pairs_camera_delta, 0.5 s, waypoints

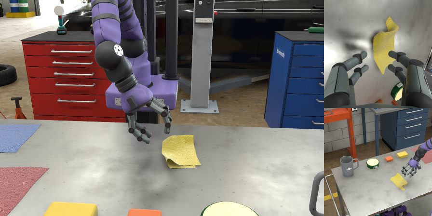R -15 68 901, 50 83 26, 86 -43 -27, 48, tips 18 -32 147, 18 32 146, -18 32 147, -18 -32 147. Camera 1305, 0 -93 -36

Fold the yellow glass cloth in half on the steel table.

position x=+44 y=+8 z=-19 rotation rx=+1.3 ry=-11.4 rz=+16.5 grip=+1 thumb thumb_x=+0 thumb_y=+0 thumb_z=+0 index index_x=+0 index_y=+0 index_z=+0 middle middle_x=+0 middle_y=+0 middle_z=+0 ring ring_x=+0 ring_y=+0 ring_z=+0
